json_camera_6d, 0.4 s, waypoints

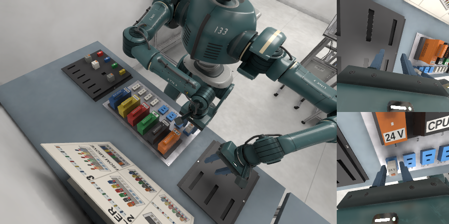R 89 66 731, -11 54 84, -74 -60 29, 36. L 161 194 620, -52 44 73, -66 -75 -1, 46. Base. Camera 668, 11 -53 -84
{"right": {"position": [0.089, 0.066, 0.731], "rotation": [-0.661, 0.589, -0.466, -0.742, -0.604, 0.290], "gripper": 0.036}, "left": {"position": [0.161, 0.194, 0.620], "rotation": [-0.548, 0.489, -0.679, -0.656, -0.754, -0.013], "gripper": 0.046}, "base": [0.000, 0.000, 0.000]}

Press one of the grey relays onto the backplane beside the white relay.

{"right": {"position": [0.091, 0.054, 0.716], "rotation": [-0.661, 0.589, -0.466, -0.742, -0.604, 0.290], "gripper": 0.036}, "left": {"position": [0.161, 0.194, 0.620], "rotation": [-0.548, 0.489, -0.679, -0.656, -0.754, -0.013], "gripper": 0.046}, "base": [0.000, 0.000, 0.000]}
